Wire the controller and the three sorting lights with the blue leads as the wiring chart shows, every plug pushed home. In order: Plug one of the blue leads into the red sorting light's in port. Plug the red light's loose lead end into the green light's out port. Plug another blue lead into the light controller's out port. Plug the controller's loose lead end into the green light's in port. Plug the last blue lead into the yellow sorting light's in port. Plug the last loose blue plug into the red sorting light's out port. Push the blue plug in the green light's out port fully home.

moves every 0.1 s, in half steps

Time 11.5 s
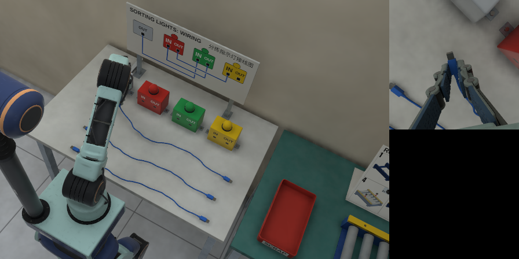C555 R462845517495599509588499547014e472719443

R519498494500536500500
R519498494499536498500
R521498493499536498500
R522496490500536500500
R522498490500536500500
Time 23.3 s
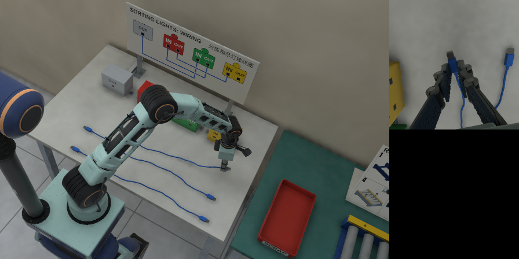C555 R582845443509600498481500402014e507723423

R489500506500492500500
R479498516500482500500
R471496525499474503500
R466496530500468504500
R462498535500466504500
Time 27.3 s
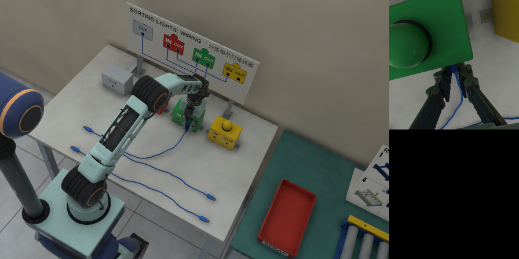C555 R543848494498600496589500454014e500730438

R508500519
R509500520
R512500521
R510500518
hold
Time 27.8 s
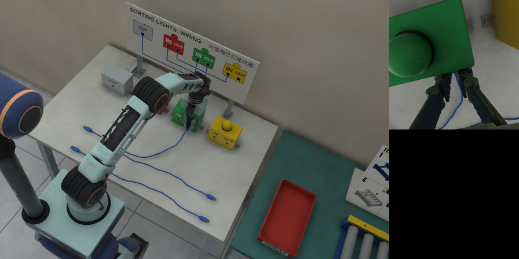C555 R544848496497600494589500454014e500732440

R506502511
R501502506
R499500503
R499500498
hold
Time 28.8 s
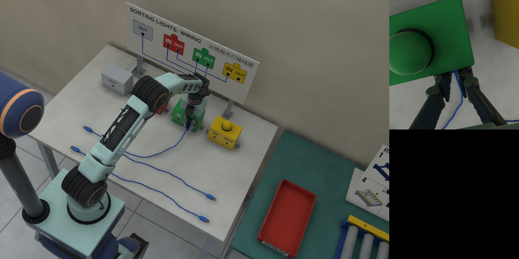C555 R544848496499600496589499454015e500730439

hold
hold
hold
hold
R498494496
R493482492
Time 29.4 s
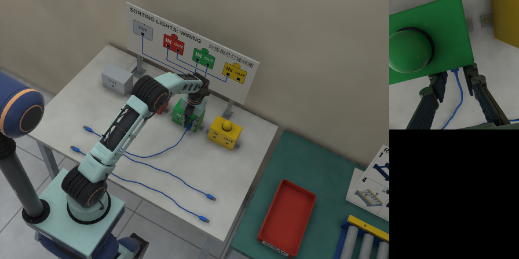C555 R543847495499600496589499454030e499730438

R491470487500496500500
R489460483500488500500
R481458481502480499500
R464458481502476499500
R443468483502472499500
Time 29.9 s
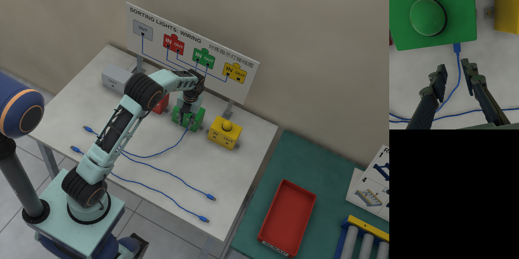C555 R537837490500600498595499469030e495720432

R423484492502468499500
R409496497503464501500e470468478
R404502500503462501500e472474481
R403506498503462501500e470476487
R400506500503462501500e469478490
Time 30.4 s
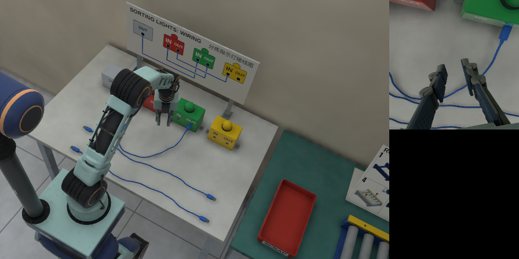C555 R512836489501600501600499503030e486711426

R402506499503462501500
R402506499501462502500
R402506501501462502500
R402506504504462503500
R401506502504462503500
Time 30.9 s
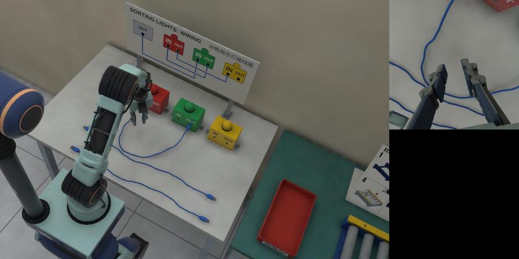C555 R485838490500600504593499538030e478707424

R401506502504462503500
R397508499502462504500
R398510497502462504500
R401510497502462504500
R399508498502462504500
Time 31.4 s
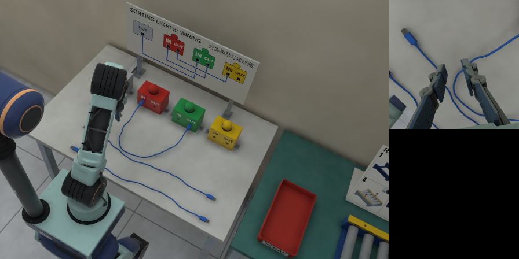C555 R457840489496600505573499568030e471706426

R404506500502464504500
R414508497502466504500
R426508497502470504500
R437506498502476504500
R452502499501482502500
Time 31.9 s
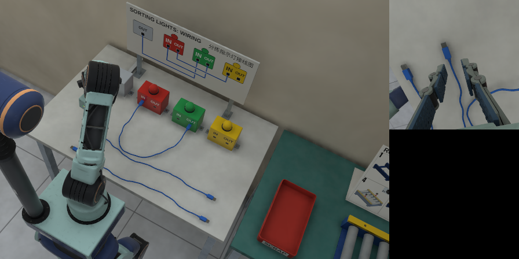C555 R436842488492600505552499586030e466707430

R465502499501488502500
R481502499501492502500
hold
R500500500
hold
hold
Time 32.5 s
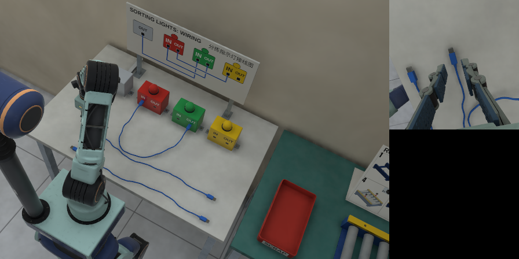C555 R433842488491599505547499588030e464708431

R500512500
R500524500
R500540500
R499550498
R496550497
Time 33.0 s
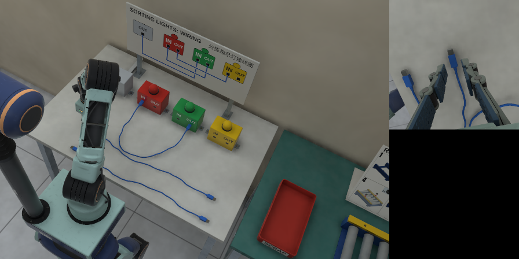C555 R433850488491599505547500588030e464711436

R496546497
R497534499
R497522499
hold
R500502500
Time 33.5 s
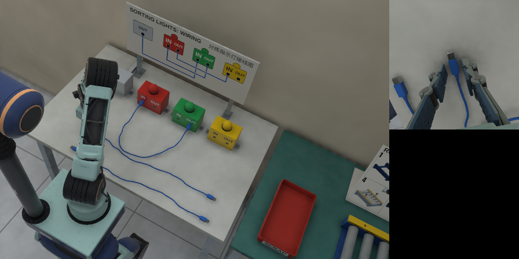C555 R432858487491599505547499588030e462716441

hold
hold
R500500500500500500470
hold
hold
hold
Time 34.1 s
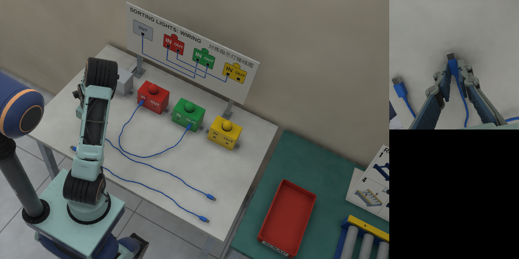C555 R432858488491599505547499588014e462716441

hold
hold
R500494500
R503486501
R505476504500504500500
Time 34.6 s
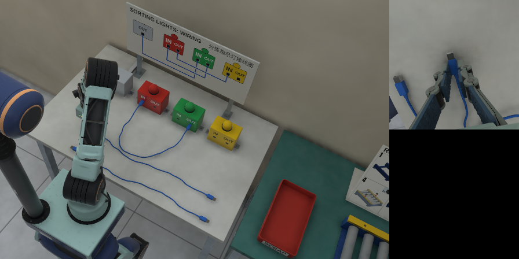C555 R432856488491599506548499588014e462715440

R503470510500512500500
R501468515500520500500
R502470517500528500500
R505472518500532500500
R506470519500532500500
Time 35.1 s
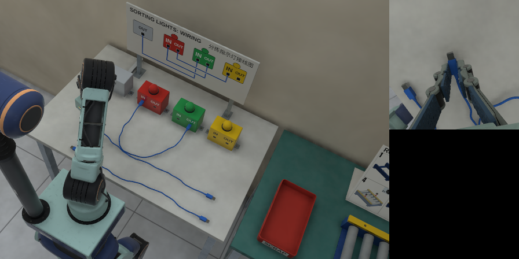C555 R433848492493599508567499575014e461711436

R503474519500528500500
R502480512500522500500
R502488508500516500500
R502494504
hold
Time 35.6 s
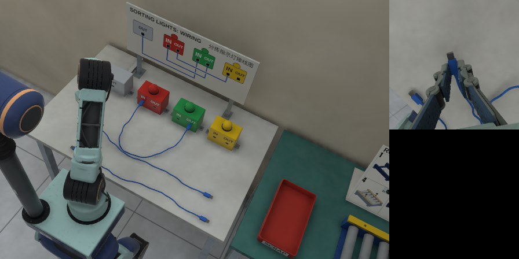C555 R434844495494599508577499564014e459709434

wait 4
R499502498
hold
hold
hold
R504500511500512500500
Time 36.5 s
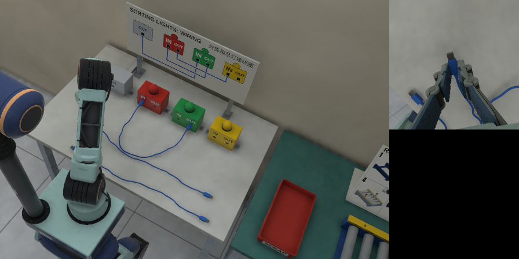C555 R434844495494599508578499563014e459709434

R507500521500522500500
R506500528500530500500
R507500533500534500500
R508498535500536500500
R510498535500536500500
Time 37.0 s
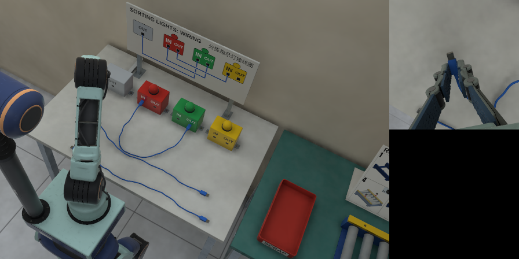C555 R436844503496599509593500537014e456711437

R509500534502536499500
R508500535502536499500
R507498533502536499500
R506498531500536500500
R506498531500536500500
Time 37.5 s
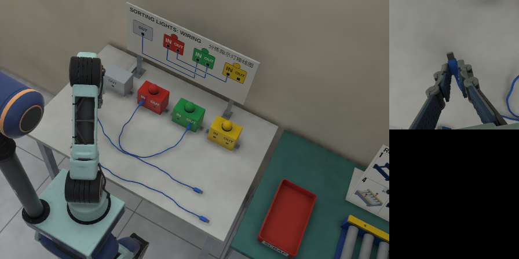C555 R438844512500599510600500504014e451714441

R507498533500534500500
R507500533500534500500
R508500535502536499500
R508498535502536499500
R508498532502536499500
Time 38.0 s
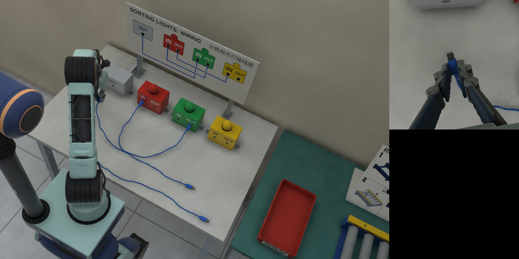C555 R440843521504599509596499470014e447719445

R508500532500534500500
R509502536500530500500
R510508540500518500500
R513516541
R517522539
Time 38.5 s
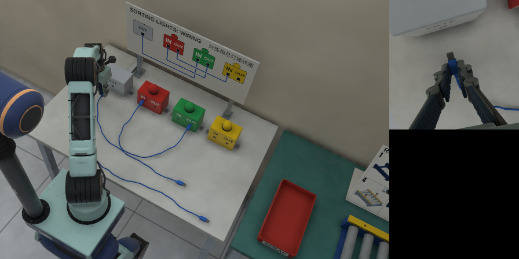C555 R444846531505600508589499454014e445726451

R516524534
R513516527503500501500
R509506520
R504498511
R502500504
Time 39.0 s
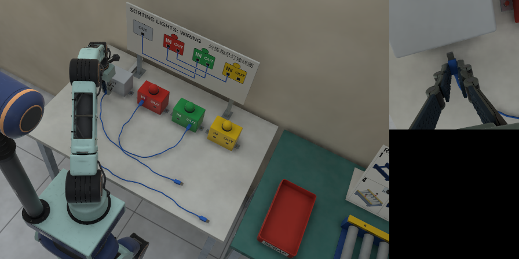C555 R446849537505599509589500454014e447732456

hold
R500500500
hold
R503500505
R508500510
R509500513
R509500513
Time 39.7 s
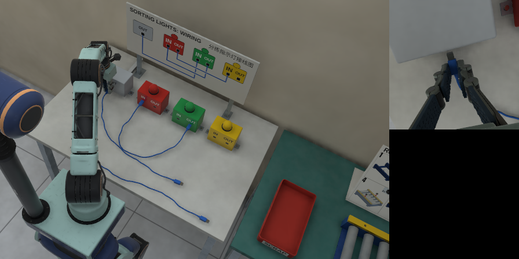C555 R447849539505599509589500454014e447733457

R507500512500500500500
R507500508
R506500511
R507500512
R509500516
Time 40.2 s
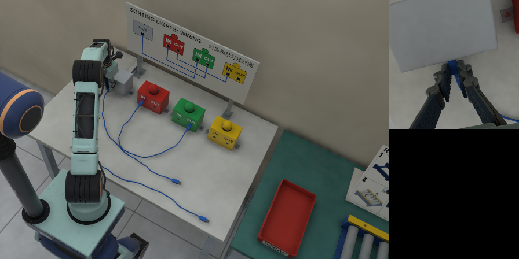C555 R449849541505600508589500454014e449736458

R511500519
R511502519
R512502521
hold
hold
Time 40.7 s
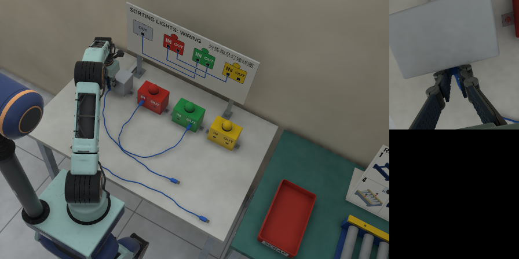C555 R450849543504600507589499454014e449739460

R506502511
R503502505
R502502499
R500502496
hold
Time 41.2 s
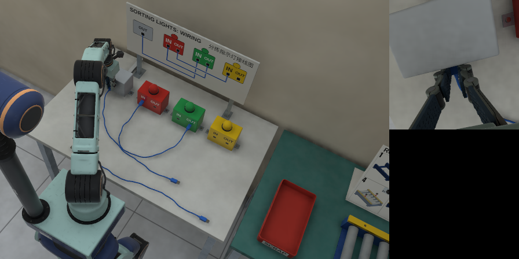C555 R450849543505599509589500454014e449737459

hold
R501500497497500499516
hold
hold
hold
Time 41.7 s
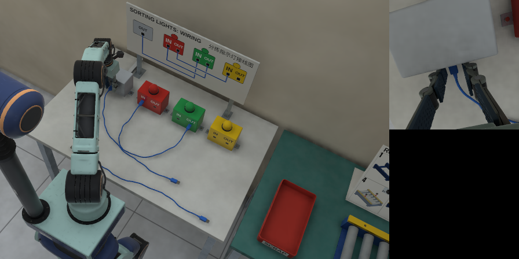C555 R450849543505600508589499454030e449737459

R497500499
R498492496
R498480492
R497466486500506500500
R495458478500512500500
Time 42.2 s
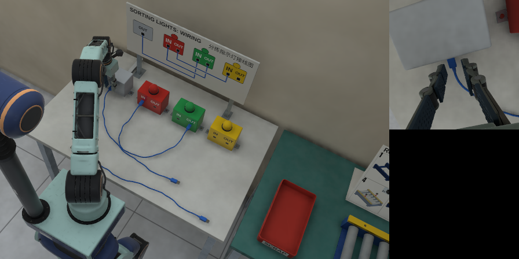C555 R449844540505600508588499452030e448734457

R501454468500516500500
R510456456500520500500
R528472443500524500500
R545490432500526500500
R558506423498528501500
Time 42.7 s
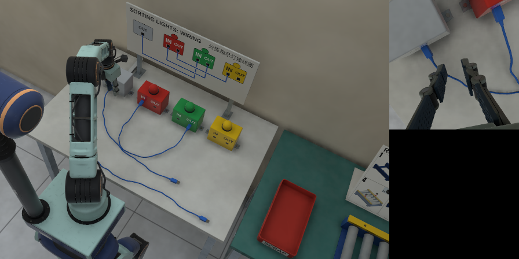C555 R456836526507599508576500435030e448720446

R566510416498530501500
R568508415498532501500
R565504414497532499500
R561504416497532499500
R561504416499532498500
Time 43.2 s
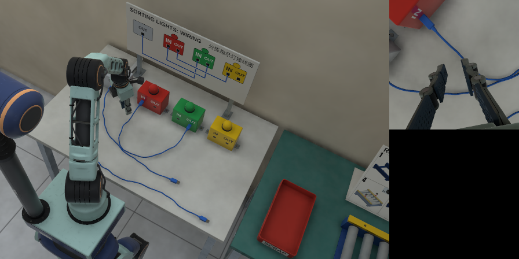C555 R474838503508600505553500415030e453710436

R561504416500532500500
R560506415498532501500
R563506415497532499500
R566504416497532499500
R568502415499532498500
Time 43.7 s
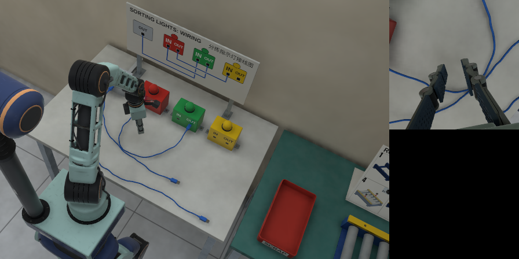C555 R491839480509600502525500403030e458704426

R565504414499532498500
R565502414498532501500
R566500416498532501500
R568504415499532498500
R565508414499532498500
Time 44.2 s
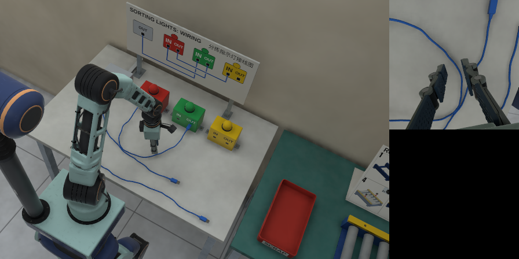C555 R509840456510600500495500400030e464701419

R565506419498532501500
R566502421498532501500
R559502429499528498500
R548504437499524498500
R539506451497518499500
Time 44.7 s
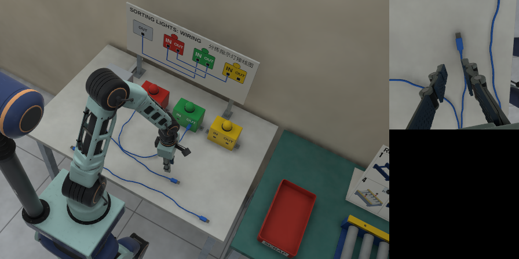C555 R525841437509600497470500405030e472700415

R534504463497516499500
R526504472499512498500
R516504480500506500500
R508502489500502500500
hold
